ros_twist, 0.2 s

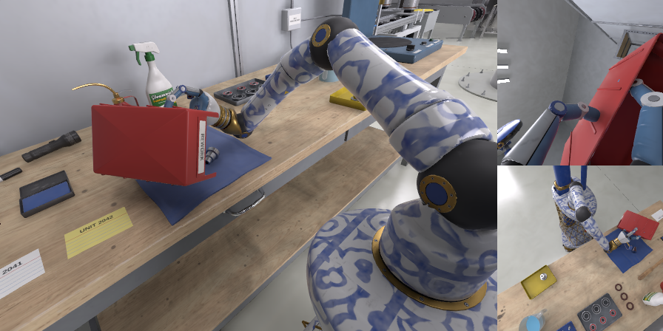R 589 164 1124, 5 79 61, -27 59 -76, 88, tips 0 22 121, 52 41 145, -52 43 145. Camera 57 353 1306, 64 -49 -60, -65 -75 -8

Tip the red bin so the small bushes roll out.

twist: {linear: {x: 0.005, y: -0.008, z: 0.003}, angular: {x: 0.05, y: 0.02, z: -0.02}}
gripper: {position: 0.084}
thumb: {thumb_x: 0.000, thumb_y: 0.000, thumb_z: 0.000}
index: {index_x: 0.000, index_y: 0.000, index_z: 0.000}
middle: {middle_x: 0.000, middle_y: 0.000, middle_z: 0.000}
